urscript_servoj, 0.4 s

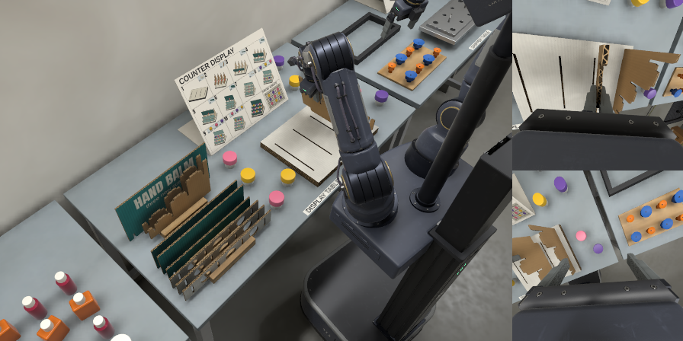R joints -2 3 -7 95 -21 69 6, 435 -337 328, 20 -3 -98, -15 -99 0, 110. L joints -27 40 -4 95 -2 44 34, 472 -19 166, 5 -29 -96, 14 -95 29, 5. Torso joints 582. Base. Camera -310 854 1183, 50 -38 -78, -61 -79 0
servoj([-0.0269, 0.0609, -0.1239, 1.6526, -0.3668, 1.2015, 0.1098]) # right
rq_move(0) # right
servoj([-0.4725, 0.6992, -0.0687, 1.6577, -0.0408, 0.7663, 0.5918]) # left
rq_move(244) # left
set_torso([0.582])
set_base([0.000, 0.000, 0.0000])

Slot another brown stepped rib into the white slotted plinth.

servoj([-0.4674, 0.7122, -0.0685, 1.6647, -0.0407, 0.7463, 0.5879]) # left
rq_move(255) # left
set_base([0.000, 0.000, -0.0001])
